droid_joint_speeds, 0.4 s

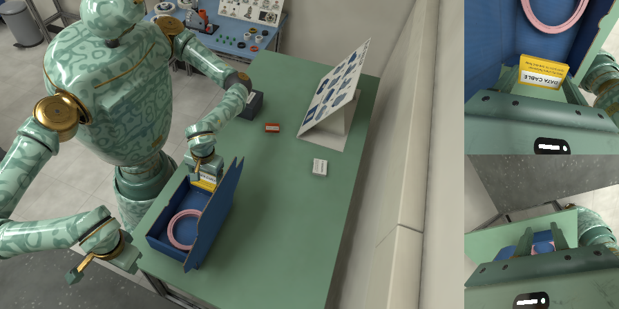R joints 67 78 -47 112 133 -127 -18, 424 -419 972, 1 0 -100, -100 -9 -1, 36. L joints 84 0 -79 90 118 -127 47, 425 -71 907, -1 1 -100, -100 -9 1, 84. Torso joints 275. Base. Camera 782 -504 1726, -32 54 -78, 86 51 -1

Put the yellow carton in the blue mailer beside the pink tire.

[0.00, 0.00, 0.00, 0.00, 0.00, 0.00, 0.00, 0.67, -0.31, -0.22, 0.01, -0.37, -0.46, 0.13, -0.28, 0.27, 0.000, 0.000, 0.000, 0.000]
